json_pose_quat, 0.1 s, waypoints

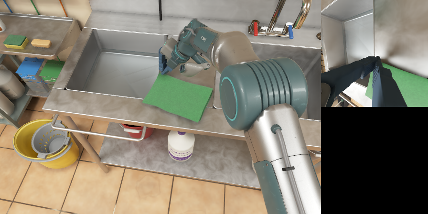R 762 360 918, 17 47 -87, -29 -81 -50, 0. Camera 162 234 1623, 52 13 -85, 17 -98 -4
{"arm": {"position": [0.762, 0.360, 0.918], "rotation": [0.256, -0.951, 0.165, -0.042], "gripper": 0.000}}

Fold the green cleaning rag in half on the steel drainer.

{"arm": {"position": [0.741, 0.307, 0.934], "rotation": [0.256, -0.952, 0.165, -0.042]}}
